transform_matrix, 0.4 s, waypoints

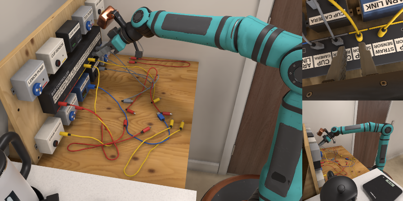R 577 -549 179, 75 -28 -59, 35 94 0, 22. Camera 555 428 738, -13 -75 -65, -98 18 -1
matrix: -0.556 0.354 0.752 0.577 0.211 0.935 -0.285 -0.549 -0.804 0.000 -0.594 0.179; gripper: 0.022

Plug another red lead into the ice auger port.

matrix: -0.562 0.354 0.747 0.447 0.213 0.935 -0.283 -0.650 -0.799 0.000 -0.602 0.154
